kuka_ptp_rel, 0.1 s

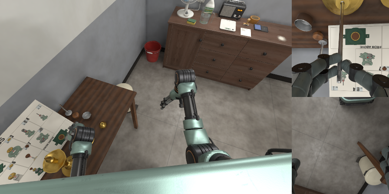R joints 13 -5 94 -5 -107 -90, 482 -208 1017, 0 0 -100, 0 100 0, 126, tips 0 -75 146, 12 74 147, -12 74 147. L joints -19 -2 108 -42 -66 -25, 401 365 981, 39 59 -71, -83 55 0, 0, tips 0 10 144, 12 -7 146, -12 -8 146. Torso joints 945. Base. Camera 122 -7 1693, 53 -5 -84, -10 -100 0

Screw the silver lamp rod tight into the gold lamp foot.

R: PTP_REL {A1 -0.02, A2 -0.05, A3 0.03, A4 -0.06, A5 -0.01, A6 -0.01}
L: PTP_REL {A1 -0.99, A2 0.97, A3 0.68, A4 1.57, A5 1.45, A6 -1.49}
L: SET_thumb({thumb_x 0.0, thumb_y -1.2, thumb_z -0.5})
L: SET_middle({middle_x 0.0, middle_y 1.1, middle_z 0.0})
